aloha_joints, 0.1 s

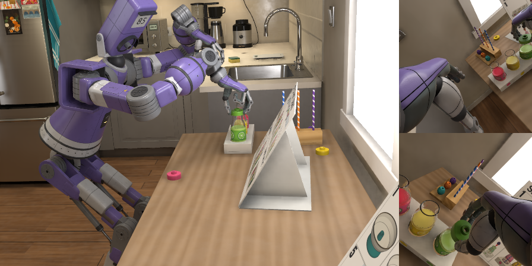R joints 116 31 -65 96 -122 85 -136, 614 -62 152, 1 0 -100, 96 26 1, 38, tips 15 18 124, 24 71 125, 6 71 125, -10 43 56. L joints 127 55 -43 125 84 -115 61, 433 210 296, 0 0 -100, -100 0 0, 96, tips 15 12 123, 21 -106 124, 4 -106 125, -13 -107 122. Torso joints 305. Base. Camera 953 -1632 548, -29 92 -28, 96 28 -6
[2.220, 0.967, -0.744, 2.184, 1.471, -2.011, 1.056, 1.00, 0.015, 0.012, 0.123, 0.021, -0.106, 0.124, 0.004, -0.106, 0.125, -0.013, -0.107, 0.122, 2.022, 0.539, -1.129, 1.681, -2.134, 1.481, -2.381, 0.39, 0.015, 0.018, 0.124, 0.024, 0.071, 0.125, 0.006, 0.071, 0.125, -0.010, 0.043, 0.056, 0.305, 0.000, 0.000, 0.000]

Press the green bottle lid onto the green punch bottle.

[2.220, 0.967, -0.744, 2.183, 1.471, -2.011, 1.056, 1.00, 0.015, 0.012, 0.123, 0.021, -0.106, 0.124, 0.004, -0.106, 0.125, -0.013, -0.107, 0.122, 2.016, 0.540, -1.133, 1.683, -2.137, 1.478, -2.379, 0.24, 0.018, 0.054, 0.113, 0.021, 0.052, 0.120, 0.006, 0.052, 0.118, -0.010, 0.042, 0.056, 0.305, 0.000, 0.000, 0.000]
